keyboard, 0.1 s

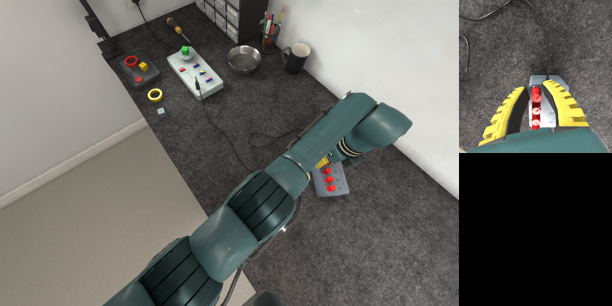R 310 539 178, 0 100 0, 95 0 32, 28. Base. Camera 602, 0 93 36, 100 0 0

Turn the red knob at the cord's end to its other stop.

> d1 e8 x1
